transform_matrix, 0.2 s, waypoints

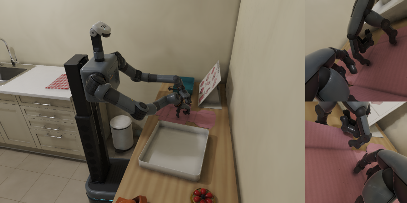R 603 119 866, -1 0 -100, 85 53 0, 45, tips 17 5 120, 27 89 122, 6 44 75, -13 40 67. L 624 231 877, 17 -25 -95, -52 80 -30, 29, tips 17 -15 108, 27 -77 109, 6 -44 75, -13 -40 67. Base. Camera 550 -1271 1851, -11 84 -53, 99 12 -3
right matrix: -0.528 0.849 -0.008 0.603 0.849 0.528 0.005 0.119 0.008 -0.004 -1.000 0.866; gripper: 0.045; thumb: 0.017 0.005 0.120; index: 0.027 0.089 0.122; middle: 0.006 0.044 0.075; ring: -0.013 0.040 0.067
left matrix: -0.837 -0.520 0.173 0.624 -0.548 0.798 -0.250 0.231 -0.008 -0.304 -0.953 0.877; gripper: 0.029; thumb: 0.017 -0.015 0.108; index: 0.027 -0.077 0.109; middle: 0.006 -0.044 0.075; ring: -0.013 -0.040 0.067
base: 0.000 0.000 0.000

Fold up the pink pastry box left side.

right matrix: -0.518 0.856 -0.003 0.602 0.856 0.518 0.003 0.119 0.004 -0.001 -1.000 0.849; gripper: 0.044; thumb: 0.022 0.006 0.120; index: 0.028 0.087 0.122; middle: 0.006 0.044 0.076; ring: -0.013 0.040 0.068
left matrix: -0.831 -0.527 0.176 0.625 -0.556 0.789 -0.261 0.231 -0.001 -0.315 -0.949 0.879; gripper: 0.028; index: 0.026 -0.077 0.109; middle: 0.006 -0.044 0.076; ring: -0.013 -0.040 0.068
